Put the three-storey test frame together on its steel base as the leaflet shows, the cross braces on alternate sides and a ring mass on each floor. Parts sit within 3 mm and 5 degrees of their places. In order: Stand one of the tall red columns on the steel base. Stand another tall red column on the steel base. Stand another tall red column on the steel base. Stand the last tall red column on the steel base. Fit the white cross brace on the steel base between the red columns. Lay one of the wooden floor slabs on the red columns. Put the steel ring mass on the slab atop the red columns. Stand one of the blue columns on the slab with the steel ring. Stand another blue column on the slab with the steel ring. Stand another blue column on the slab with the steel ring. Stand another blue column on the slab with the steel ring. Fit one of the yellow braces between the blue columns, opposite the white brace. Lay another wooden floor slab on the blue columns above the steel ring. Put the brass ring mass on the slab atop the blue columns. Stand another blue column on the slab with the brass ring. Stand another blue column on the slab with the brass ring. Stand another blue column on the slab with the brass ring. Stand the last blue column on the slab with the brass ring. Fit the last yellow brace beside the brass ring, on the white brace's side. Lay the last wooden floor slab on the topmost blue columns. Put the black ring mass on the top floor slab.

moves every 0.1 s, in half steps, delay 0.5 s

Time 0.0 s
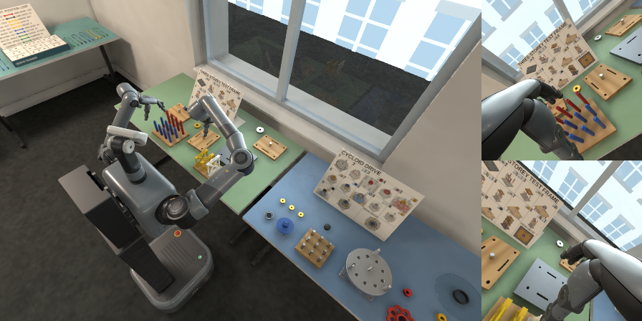C551 R472734491498600499567502574096t517487622i529606624m506607625r482607621e508691400 L383741526502600500433502426096t517513622i529394623m506393625r482393621e329761467

hold
R509500490
R524502479
R544504463
R562506448
R570506441
R573506438
R572506436
R572508436
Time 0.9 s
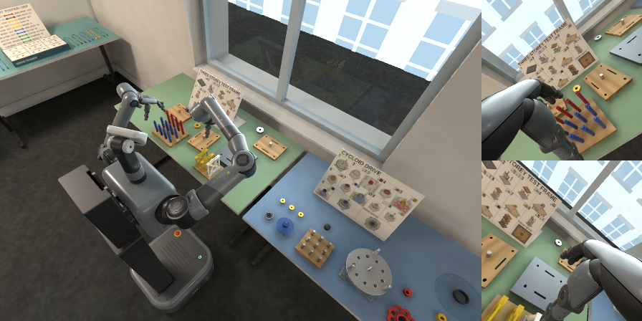C551 R476734488499600499567502574096t517487622i529606624m506607625r482607621e510692398 L383741526502600500433502426096t517513622i529394623m506393625r482393621e329761467

R571508436
R572508434
R571508432
R570506434
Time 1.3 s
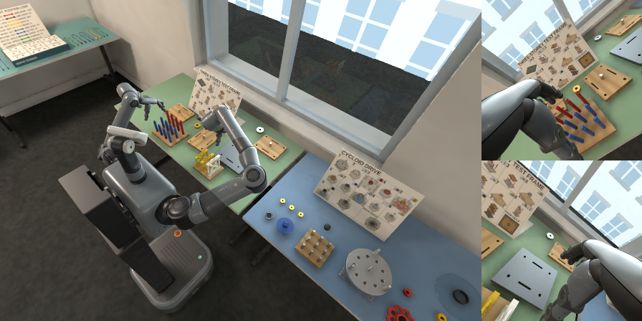C551 R491736475498600500567501574096t517487622i529606623m506607625r482607621e520693382 L383741526502600500433502426096t517513622i529394623m506393625r482393621e329761467

R571506436
R569506437
R569508437
R571508438
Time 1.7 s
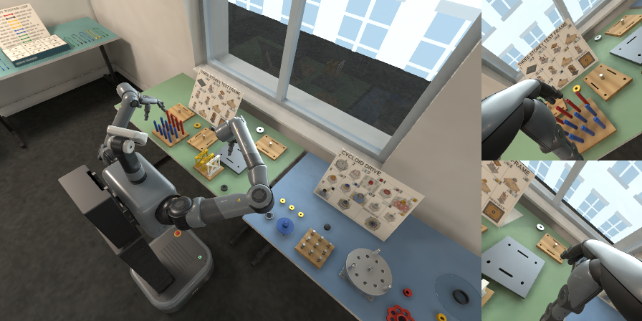C551 R507737461498600499567502574096t517487622i529606623m506607625r482607621e525695362 L383741526502600500433502426096t517513622i529394623m506393625r482393621e329761467

R571506438
R571504438
R571506436
R571510436
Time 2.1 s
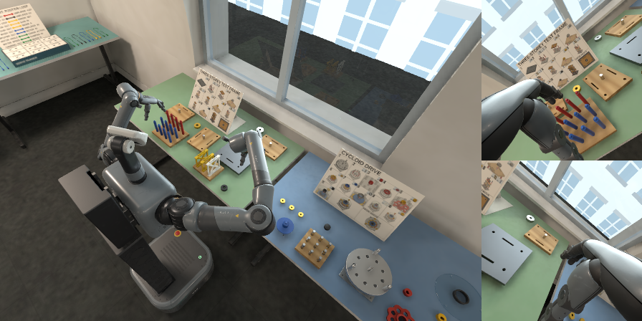C551 R522739447498600499567502574096t517487622i529606623m506607625r482607621e524696342 L383741526502600500433502426096t517513622i529394623m506393625r482393621e329761467

R569512437
R569510439
R559508447
R545506460
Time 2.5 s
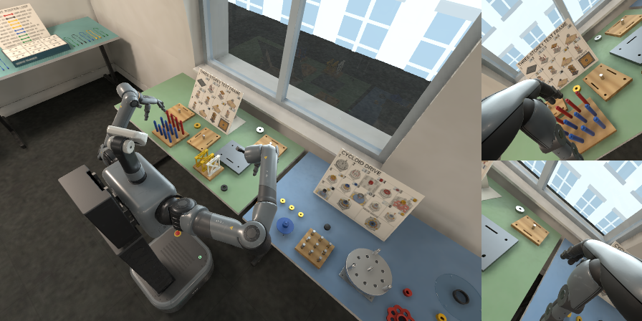C551 R538740433498600499567502574096t517487622i529606623m506607625r482607621e519695326 L383741526502600500433502426096t517513622i529394623m506393625r482393621e329761467

R527502475
R511500490
hold
hold
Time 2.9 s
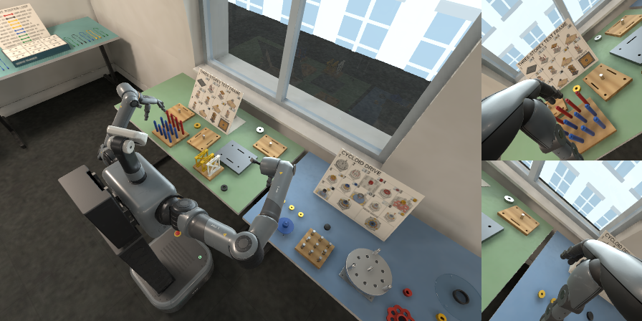C551 R553743419498600499567502574096t517487622i529606623m506607625r482607621e512694316 L383741526502600500433502426096t517513622i529394623m506393625r482393621e329761467

hold
Lr500502501
Lr502525501
Lr505555485
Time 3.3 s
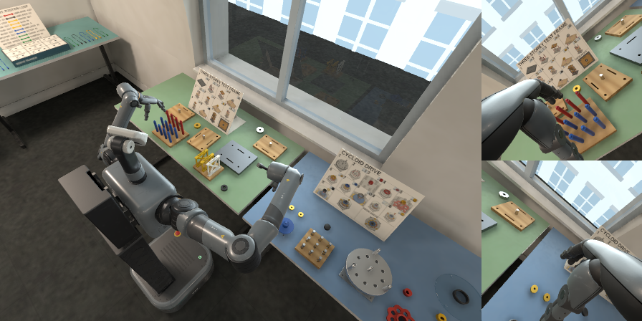C551 R558743415498600499567502574096t517487622i529606623m506607625r482607621e510693313 L383741526502600500433502426096t517513622i529394623m506393625r482393621e329761467

Lr505560459
Lr503541446
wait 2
Lr500500495
L499504504500502500500t500497501i500503501m500503500
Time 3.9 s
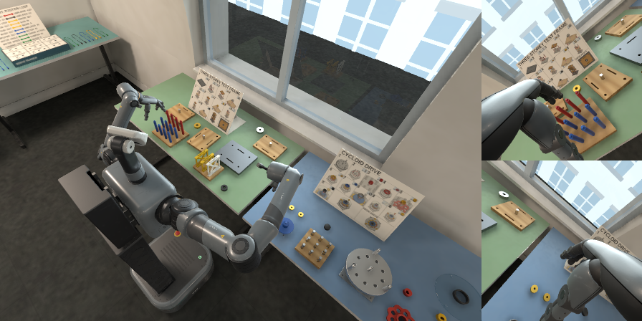C551 R558743415498600499567502574096t517487622i529606623m506607625r482607621e510693313 L383741526502600500433502426096t517513622i529394623m506393625r486433616e329761467

L501520521500508500500t500492502i499508501m500509500e478486491
L504540541500514500500t500488502i499511501m500512500e459470485
L505556560500522500500t500490501i499512500m500512500e470472494
L505566573500526500500t500488500i499511500m500512500e496486508
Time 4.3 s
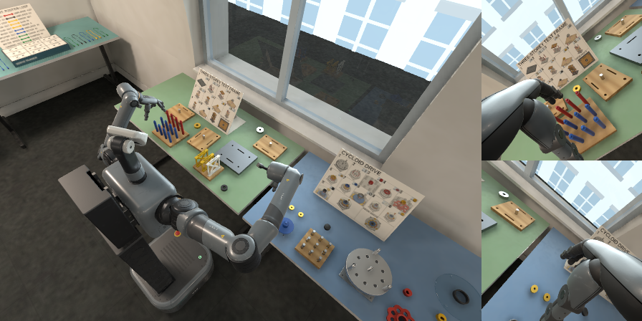C551 R558743415498600499567502574096t517487622i529606623m506607625r482607621e510693313 L383741526502600500433502426096t517513622i529394623m506393625r487460568e329761467

L505566573502526499500t500490500i499512500m500512500e510496516
R501502502 L505554560501522497500t500490500i499512500m500512500
R500500500 L503530531t500489500i499511500m500512500
L501508508t500490500i499512500m500512500
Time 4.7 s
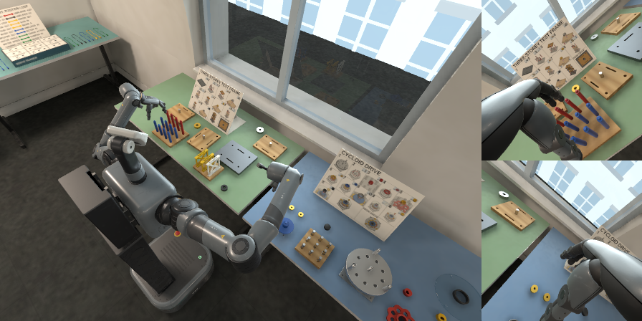C551 R558743415498600499567502574096t517487622i529606623m506607625r482607621e510693313 L383747532502600500428501431084t517504624i528404625m506403625r487460567e324758466

Lt500491500i500505500m500505500
Lt500491500i499505500m500505500
Lt500496499i500504499m500503499r500500499
R500496500 L501496502t500500499i500502500m500502500
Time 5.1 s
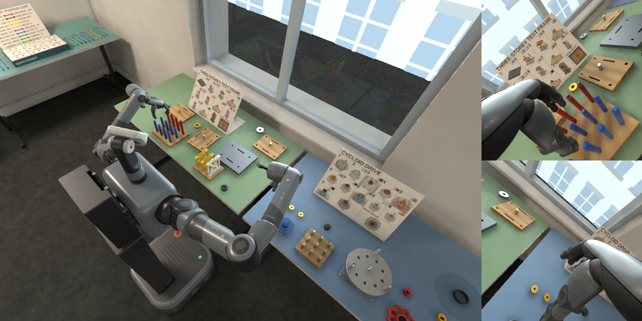C551 R558743415498600499567502574096t517487622i529606623m506607625r482607621e510693313 L384760546502600499417501445058t517492624i527418625m506417625r487460567e325756469

R500482500e500480500 L500482500t500499500i500501500e500482500
R500464500e500462500 L499464498t501486497i500506499m500506498r500500499e500464500
R500452500e500456500 L499454498t500499500i500501500m500501500r500500501e501456502
R499452498e500460500 L500452500t500495499i500503499m500503499r500501500e501456504
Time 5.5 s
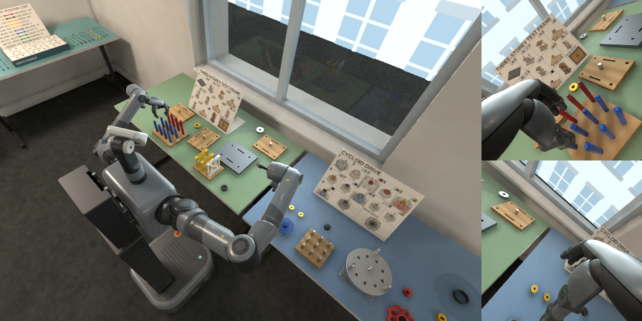C551 R558743415498600499567502574096t517487622i529606623m506607625r482607621e510693313 L384760546502600499417502445038t517481624i526427625m506426625r487460567e325756469

R500454500e500460500 L501454502t499505501i500496500m500498501r500500501e501456504
R500464500e500458500 L500462500i500497501e499460498
R500476500e500464500 L499476498i500497501m500498501e500470494
hold
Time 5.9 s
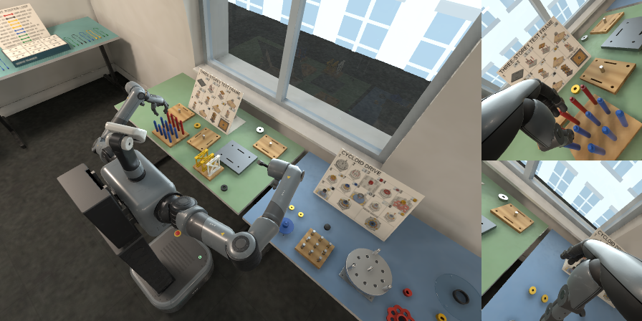C551 R558737415498600499567502574096t517487622i529606623m506607625r482607621e510689313 L384755546502600499417502445027t517474623i526431624m506430623r487459566e326752469

hold
hold
L501498502
hold
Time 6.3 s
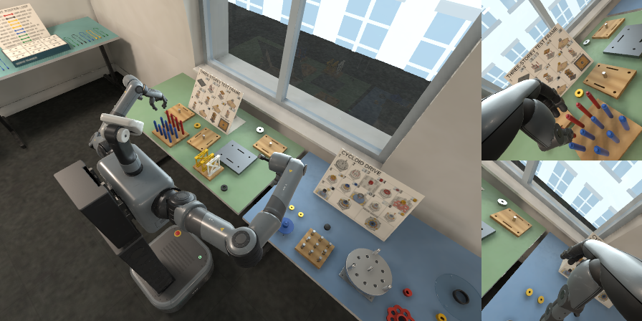C551 R558728415498600499567502574096t517487622i529606623m506607625r482607621e510680313 L384745546502600500417502445031t517477623i526428625m506429624r487460567e326743470

L502504510501504502500
R500500500 L503512533501512502500
L504522558500520500500
L505534579500526500500
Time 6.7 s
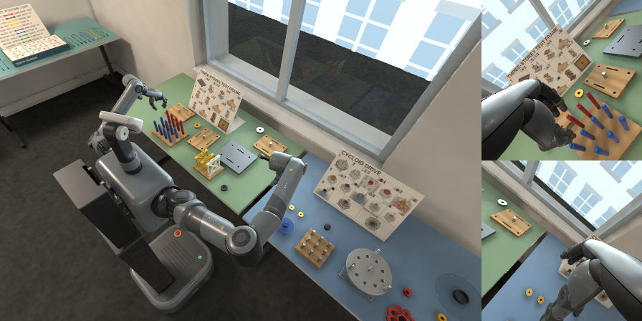C551 R558728415498600499567502574096t517487622i529606623m506607625r482607621e510677313 L384745546502600499417502445032t517477623i526428625m506428625r487460567e326741469

L504544582502528499500
L502556565502524499500
L502560542502514499500
L501554521502506499500
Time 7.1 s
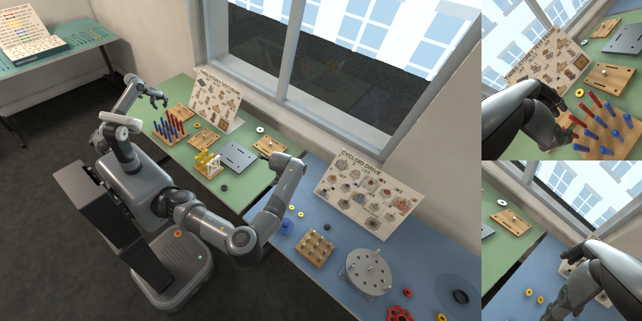C551 R558728415498600499567502574096t517487622i529606623m506607625r482607621e510677313 L384747551501600499413501450032t517477623i526428625m506428625r487460567e327740471

L500538506
L501518502
hold
hold
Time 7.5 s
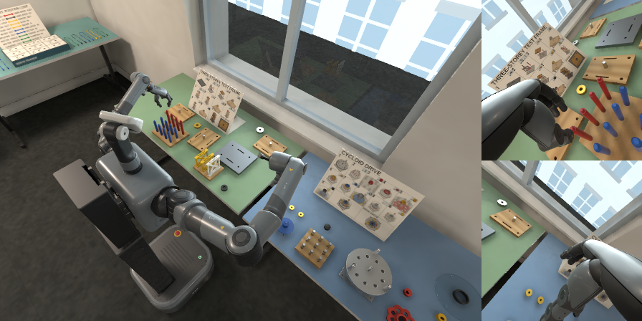C551 R558728415498600499568502574096t517487622i529606623m506607625r482607621e510677313 L385758567502600499406501467032t517477623i526428625m506428625r487460567e335735482

hold
L501528497t500496501i499506500m500505500
L503554497
L501558497t500495500i499506500m500505500
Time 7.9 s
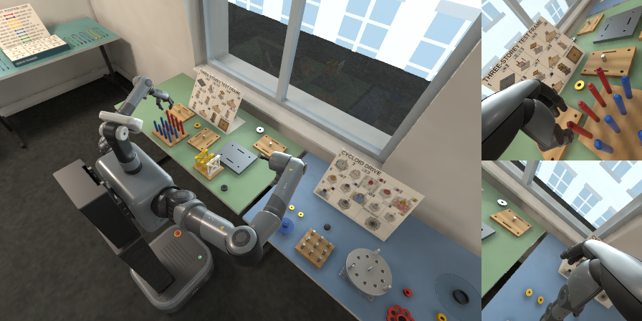C551 R558728415498600499567502574096t517487622i529606623m506607625r482607621e510677313 L385765569502600499405502468032t517477623i526428625m506428625r487460567e338736482

L500546500t500495500i499506500m500505500
L500526500t500494500i499506500m500505500
Li499506500m500505500
Lt500495500i499506500m500505500
Lt500494500i499506500m500505500
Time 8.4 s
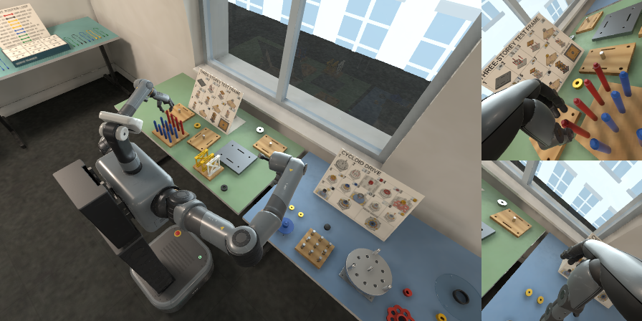C551 R558728415498600499567502574096t517487622i529606623m506607625r482607621e510678313 L385770568502600499405501468026t517475624i525432625m506432625r487460567e338739481

Lt500494500i499507500m500505500
Lt500498499i500504499m500501499
Lt501493497m500503498r500500499
Lt501488495i500505497m500505497r500500497
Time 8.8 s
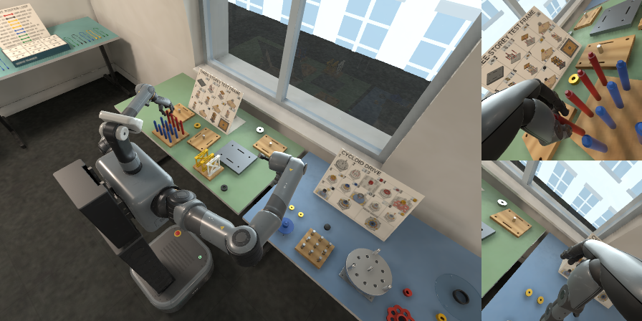C551 R558728415498600499567502574096t517487622i529606623m506607625r482607621e510677313 L385777568502600499405501468014t517469624i525439625m506437625r487460567e339741480

Lt501488496i500504498m500504498
Lt501490497r500500497
Lm500505498r500500497
L500490500r500500497
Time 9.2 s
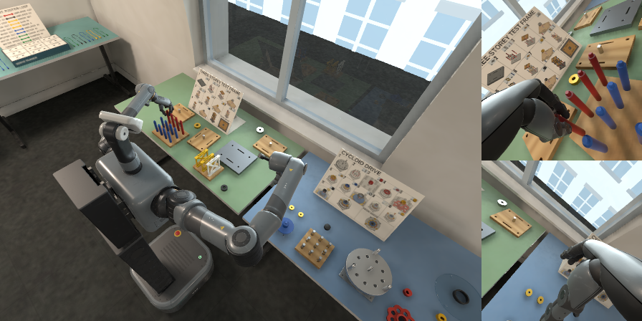C551 R558728415498600499567502574096t517487622i529606623m506607625r482607621e510677313 L385777568502600500405502468008t517467625i524444626m506441625r487460567e339741480

L501480502i500505498r500500497
L500466500r500500497
L501452497t502490497
L509442497t502488497i500506498m500506498r500499497
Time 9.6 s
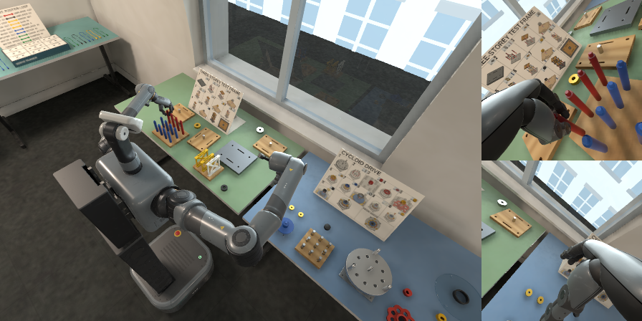C551 R558728415498600499567502574096t517487622i529606623m506607625r482607621e510678313 L385777568502600499405501468007t516466623i524444625m506440624r487460564e339741480

L516442498t502487496m500507497
L512464498498500501500
Lr500499499
hold
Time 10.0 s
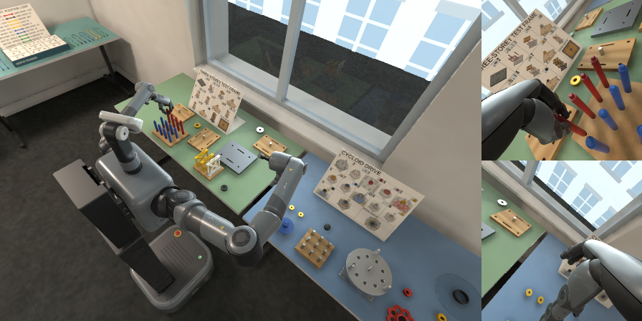C551 R558728415498600499567502574096t517487622i529606623m506607625r482607621e510678313 L385773568502600500405502468007t516466623i524444624m506440624r487459560e338739481

L498500501
L498494501
L500468500
L503438501
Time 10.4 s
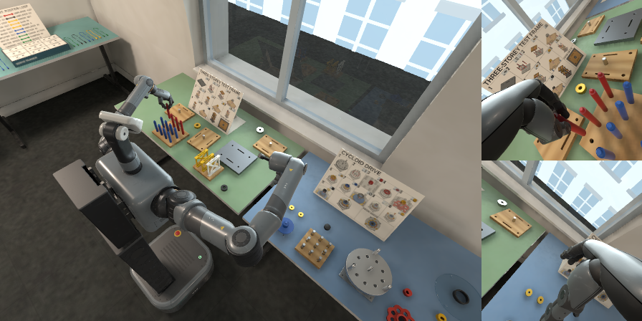C551 R558728415498600499567502574096t517487622i529606623m506607625r482607621e510677313 L388762568502600499405501468006t517465623i524444625m506441624r487459557e338736483

L507412495
L519404487
L546426475
L574458463
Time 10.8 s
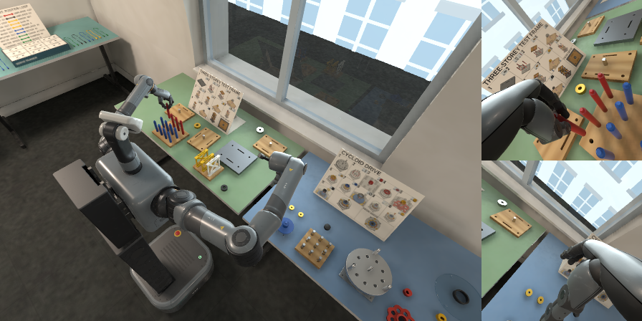C551 R558728415498600499567502574096t517487622i529606623m506607625r482607621e510678313 L388762568502600499405501468006t517465623i524444625m506441624r487458557e338736483

L590490455
L593508452
L596514448501500497500
L596516448
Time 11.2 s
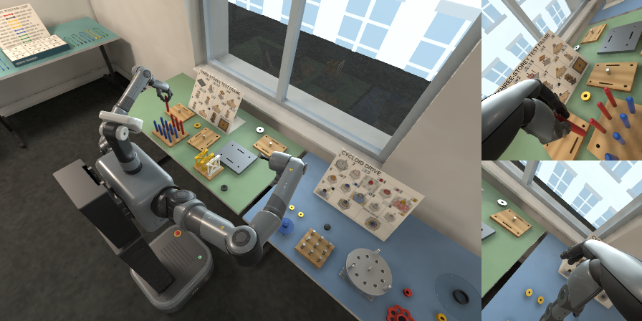C551 R558728415498600499567502574096t517487622i529606623m506607625r482607621e510677313 L390745567502600499405501468006t517465623i524444625m506441624r487458557e339730486

L596516448
L596516448
L597518450
L595518451501500497500
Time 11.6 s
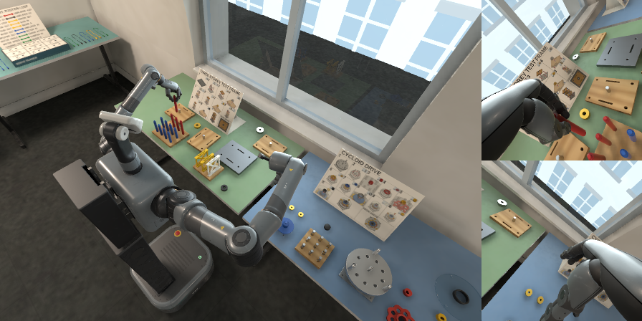C551 R558728415498600499568502574096t517487622i529606623m506607625r482607621e510678313 L408740557501600499405501468006t517465623i524444625m506441624r487458557e342732487

L596516448
L599516445
L597516446
L596518446
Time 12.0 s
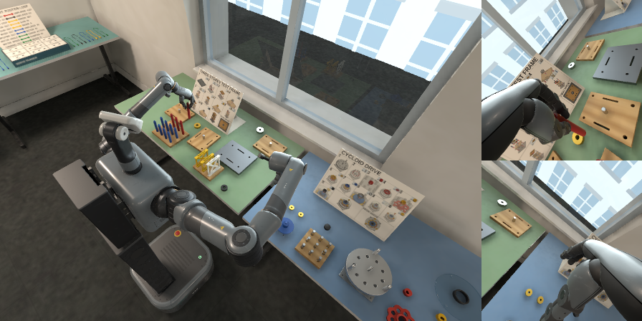C551 R558728415498600499567502574096t517487622i529606623m506607625r482607621e510678313 L429744546502600500405502468006t517465623i524444625m506441624r487458557e348736488

L594516447501498497500
L594516447
L594516449
L596516448
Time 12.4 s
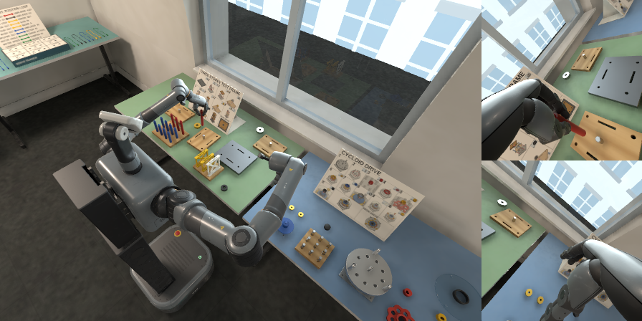C551 R558728415498600499567502574096t517487622i529606623m506607625r482607621e510678313 L451748535502600500405502468006t517465623i524444625m506441624r487458557e359739490

L596518448502500499500
L594520449
L591522450
L589526451501500497500
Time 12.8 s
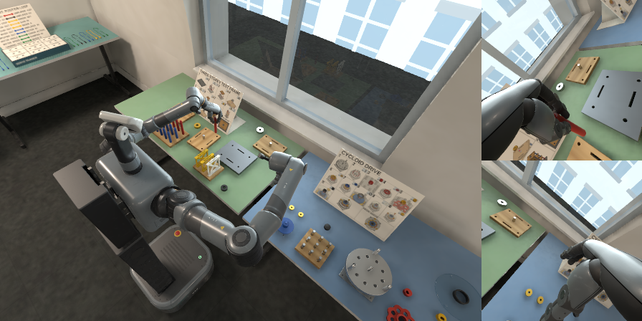C551 R558728415498600499568502574096t517487622i529606623m506607625r482607621e510678313 L469751525503600500406503467006t517465623i524444625m506441624r487458557e372741490

L591530452
L589534453
L581540458
L566544466
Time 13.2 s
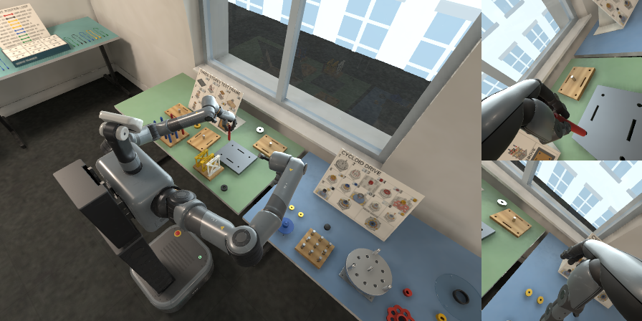C551 R558728415498600499568502574096t517487622i529606623m506607625r482607621e510678313 L493756512503600501406503467006t517465623i524444625m506441624r487458557e389741488

L537544480501498497500
L512538493
L500524500
hold
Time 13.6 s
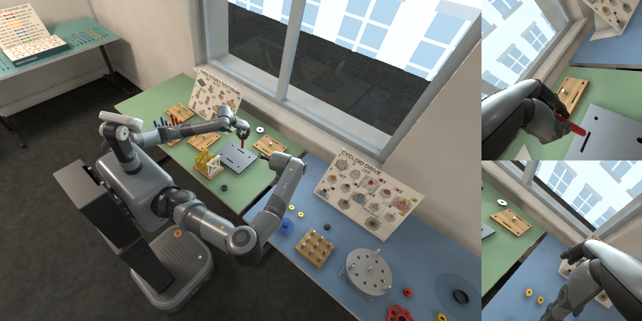C551 R558728415498600499568502574096t517487622i529606623m506607625r482607621e510677313 L513762501503600501406503467006t517465623i524444624m506441624r487458557e405740482

hold
hold
L496502499
L496506499
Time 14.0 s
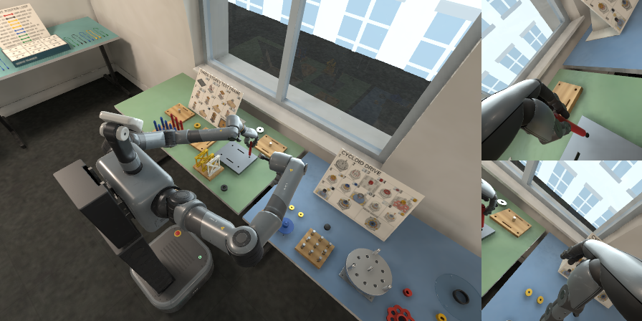C551 R558728415498600499568502574096t517487622i529606623m506607625r482607621e510678313 L523772496504600502406504467006t517465623i524444624m506441624r487458557e412740477

L497512499
L500514500
L500514500
L500510500
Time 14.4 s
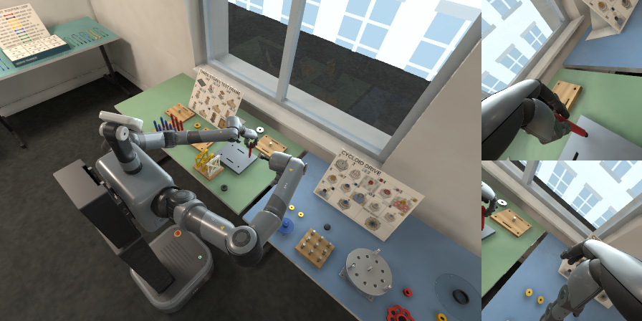C551 R558728415498600499567502574096t517487622i529606623m506607625r482607621e510678313 L523773496504600502406505467006t517465623i524444624m506441624r487458557e412741477

hold
hold
Lt501488497m500508497r500499499
hold
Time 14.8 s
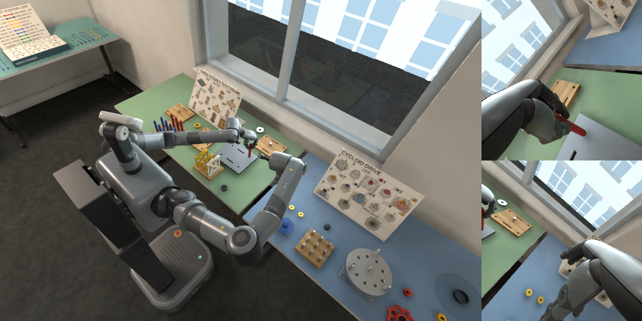C551 R558728415498600499567502574096t517487622i529606623m506607625r482607621e510678313 L522775496504600502406505466006t517465623i524444624m506441624r487458557e411742476

Lt500491498i500504499m500506498
L499500503t500497499i500501500m500502499r500501501
L499498503t500500499i500499500m500499500r500501501
Lt500501500i500499500m500499500
Lt500502500i500498500m500498500
Lt500502500i500497500m500498500
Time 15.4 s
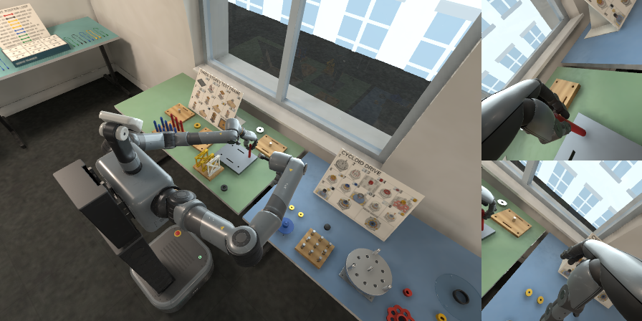C551 R558728415498600499567502574096t517487622i529606623m506607625r482607621e510677313 L522776496504600502406505467006t517465624i524444624m506441625r486457556e411742476

Lt500506500i501492500m500494500r500500501
Lt500511500i501486500m500489500r500501505
L501496502t500509500i501488500m500492500r500501505
L501474502r500501505
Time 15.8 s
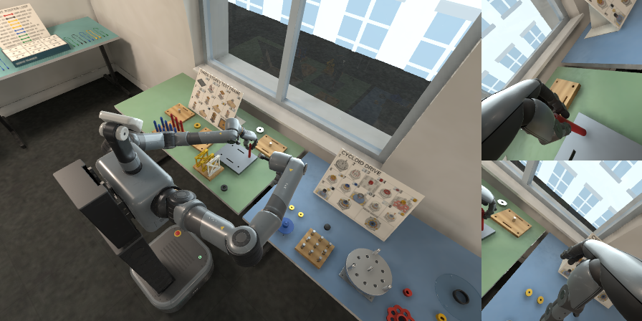C551 R558728415498600499567502574096t517487622i529606623m506607625r482607621e510678313 L522776496504600502406505466009t517467624i524443625m506439625r487458557e411742476

L498446501r500501505
L486426507r500501504
L467418516r500501503
L442434527r500500502
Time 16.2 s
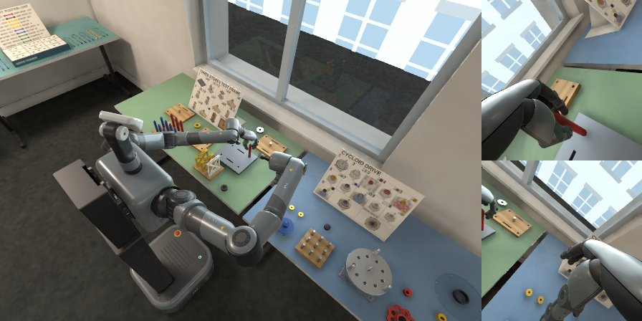C551 R558728415498600499567502574096t517487622i529606623m506607625r482607621e510678313 L522776496504600502406505467026t516475624i525433625m506431625r487458560e411742476

L421458539
L408478546499502503500e427508533
L406486547
L406490547
